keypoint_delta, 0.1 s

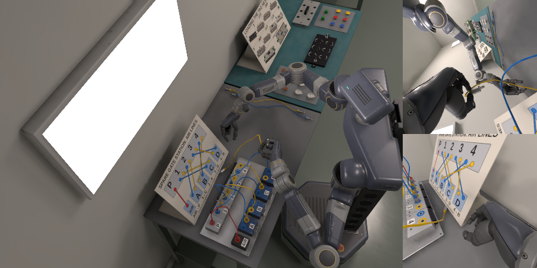R -16 1564 1001, 10 82 -57, -99 0 -17, 8, tips 15 30 124, 16 64 126, 7 43 74, -10 40 66, -21 39 59. L 117 1370 843, -72 22 66, -66 9 -74, 0, tips 16 -36 107, 19 -54 108, 7 -45 63, -10 -43 55, -22 -42 51. Base. Camera 1633, -9 83 55, 99 11 0

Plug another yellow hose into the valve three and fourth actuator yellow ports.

R500500500504499501496499499t500500499i500500500m500500500r500501499l501500499 L490488524500497500500497500t502492496i501507496m500501501r500500500l501500500 B500500500
